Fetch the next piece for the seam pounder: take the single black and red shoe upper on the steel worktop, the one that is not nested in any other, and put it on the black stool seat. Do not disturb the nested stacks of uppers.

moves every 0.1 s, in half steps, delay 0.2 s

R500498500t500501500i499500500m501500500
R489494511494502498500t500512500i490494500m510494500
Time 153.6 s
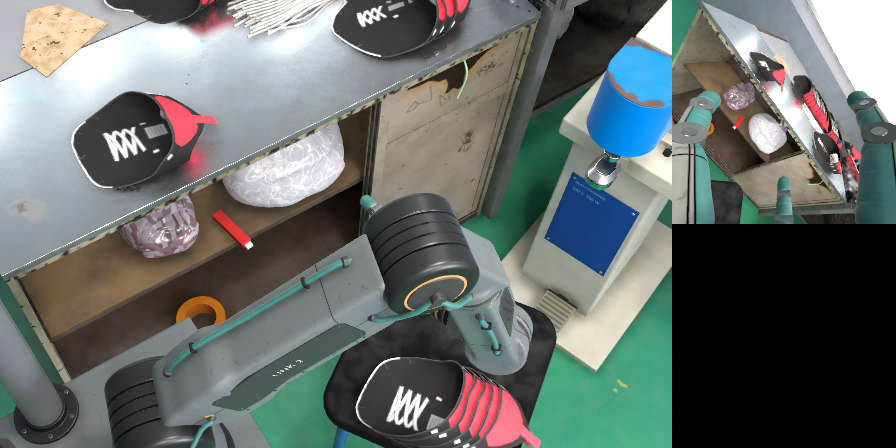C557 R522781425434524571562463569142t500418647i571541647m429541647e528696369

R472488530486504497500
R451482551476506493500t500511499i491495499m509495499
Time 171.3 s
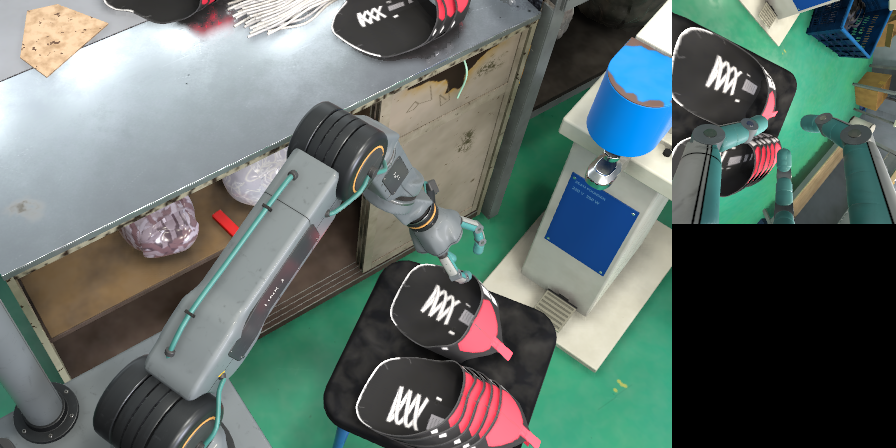C557 R569839453557582494570447452043t500471646i526515646m475515646e508721422

hold
hold
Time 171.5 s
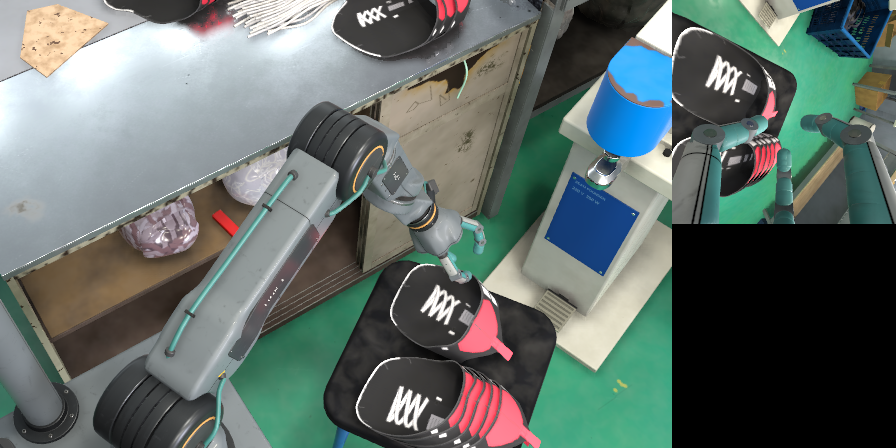C557 R569839453557582494570447452043t500471646i526515646m475515646e508721422

hold
hold
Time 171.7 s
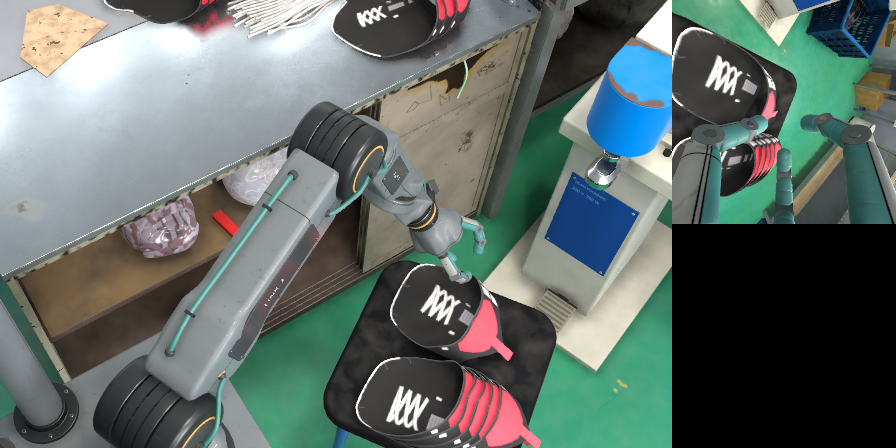C557 R569839453557582494570447452043t500471646i526515646m475515646e508721422

done
